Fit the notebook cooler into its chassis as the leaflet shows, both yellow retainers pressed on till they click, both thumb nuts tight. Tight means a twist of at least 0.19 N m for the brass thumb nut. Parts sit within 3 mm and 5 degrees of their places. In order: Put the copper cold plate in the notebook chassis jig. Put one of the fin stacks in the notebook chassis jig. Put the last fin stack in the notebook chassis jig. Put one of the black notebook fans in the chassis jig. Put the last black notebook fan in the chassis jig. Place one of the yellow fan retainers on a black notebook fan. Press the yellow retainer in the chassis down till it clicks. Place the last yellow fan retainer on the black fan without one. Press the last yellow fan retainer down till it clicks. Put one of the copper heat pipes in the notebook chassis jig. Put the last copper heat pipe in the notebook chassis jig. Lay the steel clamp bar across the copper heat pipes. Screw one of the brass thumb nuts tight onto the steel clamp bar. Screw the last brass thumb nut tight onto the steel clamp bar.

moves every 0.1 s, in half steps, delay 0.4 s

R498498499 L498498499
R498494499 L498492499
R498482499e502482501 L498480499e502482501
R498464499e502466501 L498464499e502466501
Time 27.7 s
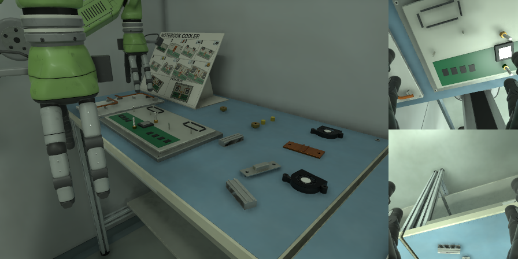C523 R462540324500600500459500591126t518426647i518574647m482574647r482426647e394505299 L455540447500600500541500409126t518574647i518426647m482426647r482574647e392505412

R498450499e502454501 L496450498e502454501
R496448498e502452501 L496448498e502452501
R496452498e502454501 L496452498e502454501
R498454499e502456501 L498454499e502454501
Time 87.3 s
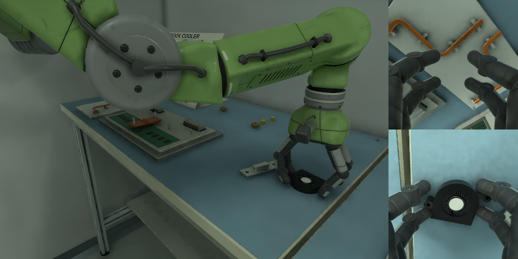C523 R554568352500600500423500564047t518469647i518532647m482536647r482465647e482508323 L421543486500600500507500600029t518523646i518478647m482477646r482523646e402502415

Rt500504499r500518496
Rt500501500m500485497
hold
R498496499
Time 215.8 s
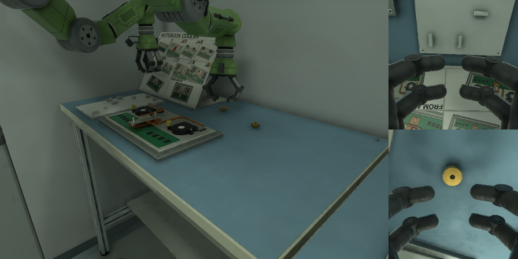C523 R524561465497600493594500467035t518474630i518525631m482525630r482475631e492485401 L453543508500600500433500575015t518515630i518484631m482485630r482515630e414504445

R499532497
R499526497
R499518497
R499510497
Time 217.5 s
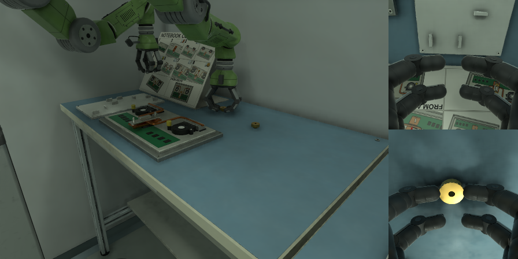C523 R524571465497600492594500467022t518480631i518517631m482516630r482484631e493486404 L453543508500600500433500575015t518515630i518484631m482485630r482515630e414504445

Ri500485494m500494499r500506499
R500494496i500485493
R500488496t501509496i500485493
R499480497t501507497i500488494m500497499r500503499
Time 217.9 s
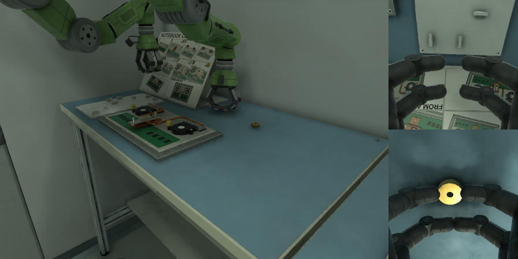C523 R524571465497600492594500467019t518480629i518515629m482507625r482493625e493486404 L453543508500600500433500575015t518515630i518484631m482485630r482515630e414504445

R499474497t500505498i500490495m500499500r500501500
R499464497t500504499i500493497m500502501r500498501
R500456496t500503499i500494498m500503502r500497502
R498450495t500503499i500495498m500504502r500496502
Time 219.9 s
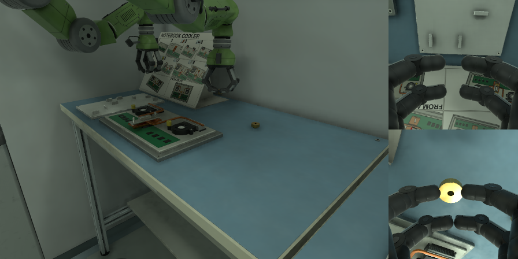C523 R520553459498600493596500472020t519480631i518516631m482509628r482492628e488486396 L453543508500600500433500575015t518515630i518484631m482485630r482515630e414504445

R422494429497480501500i501495498m500499500r500501500
R417496436497480501500t500504498m500499499
R411496444497480501500i501494497r500501499
R408494451497482501500i501495497
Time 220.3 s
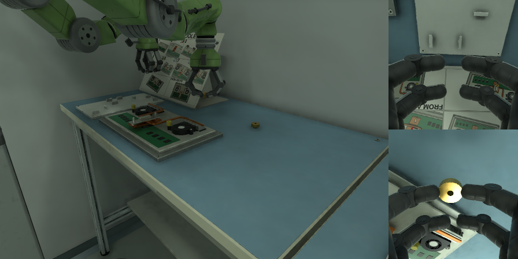C523 R506552443500600493599499485020t519479631i518516631m482511630r482489629e478492378 L453543507500600500433500574015t518515630i518484631m482485630r482515630e414504445

R414496458497484501500i501494497
R419502465499484502500t500505498i501494497m500499499r500501499
R435510474499488502500i501493497r500502499
R454516480499492502500i501493497
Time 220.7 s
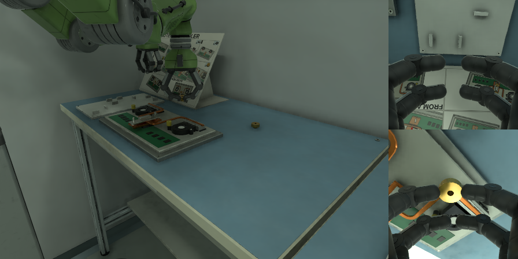C523 R488550430501600493600499499020t519480631i518516631m482510629r482490629e469494362 L453543508500600500433500574015t518515630i518484631m482485630r482515630e414504445

R474518489i501493497m500499500
R491518496499498502500i501493497
Rt500504498i501494497r500499500
R501502498i501494498m500501501r500499501
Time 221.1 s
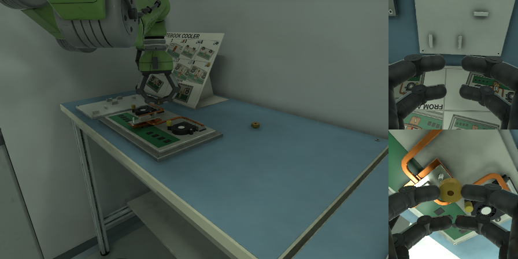C523 R473552424502600492600499510020t519480631i518516631m482509628r482491628e465494352 L453543507500600500433500574015t518515630i518484631m482485630r482515630e414504445

Ri501495498r500498501
Rt500503498i501495498m500502501
R499500497t500503499i501496498r500498501
R499504497i501496498m500502501
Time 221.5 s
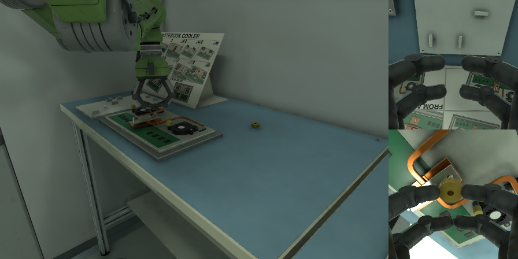C523 R471554423501600492599500511020t519480631i518516631m482509628r482491628e465496351 L453543508500600500433500575015t518515630i518484631m482485630r482515630e414504445

R496508498i501495498m500501500
R496514498i501495498
R499518497i501494497m500499499r500501499
R501516498t500504498i501494498
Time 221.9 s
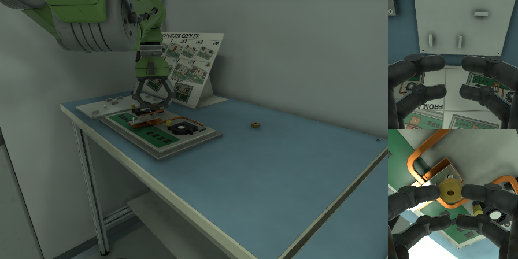C523 R471555423501600492599500511020t519480631i518516631m482510629r482490629e465496351 L453543507500600500433500575015t518515630i518484631m482485630r482515630e414504445

R499512497i502494497
R499508497t500505497i502493497m500498499r500502499
R499506497i502493497
Ri502492496
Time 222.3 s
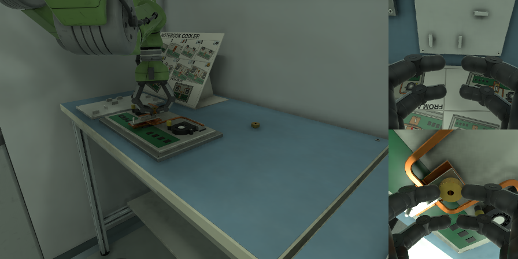C523 R471558423501600492599500511020t519480631i518516631m482511629r482489629e465497351 L453543508500600500433500574015t518515630i518484631m482485630r482515630e414504445

Ri502492497m500499500r500501500
Ri502492497
Rt500504499i502492497
R498502495500504500500i502493497
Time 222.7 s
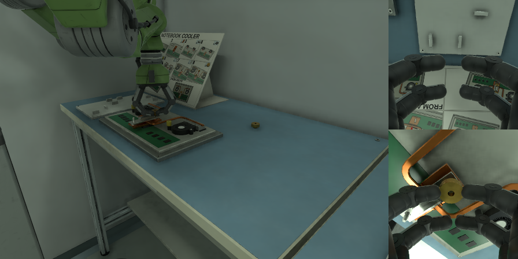C523 R471560424501600492599500511019t519481630i518516631m482509628r482491628e465498351 L453543508500600500433500574015t518515630i518484631m482485630r482515630e414504445

R495500496500524500500t500503499i502493497m500501500r500499500
R491502496500550500500i502494497
R485502500500580500500i502494498m500502501r500498501
R481500503500604500500i502495498
R482500507499616502500i502493497r500500501
R483500510501620503500i502492497m500499500r500501500
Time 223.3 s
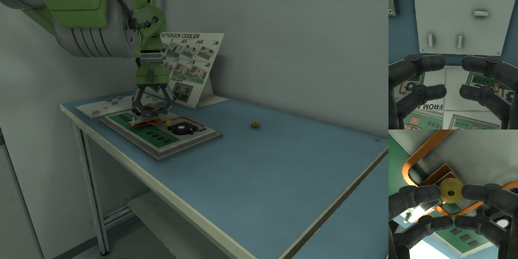C523 R470560423501600492600500504020t519481630i518516631m482508628r482492628e465498351 L453543508500600500433500575015t518515630i518484631m482485630r482515630e414504445

R487500514500618500500i502492497
R491498516500618500500i502492497
R495498517500618500500i502492497
R498500519500618500500i502493497
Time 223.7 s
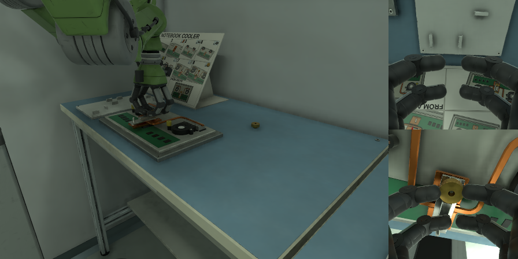C523 R467560424495600494579500438020t519481630i518516631m482510629r482490629e465501351 L453543507500600500433500575015t518515630i518484631m482485630r482515630e414504445

R504500517500616500500i502493497
R506498516502616501500i502493497m500501500
R511498514502618501500i502493497r500499500
R515500511500618500500i502494497
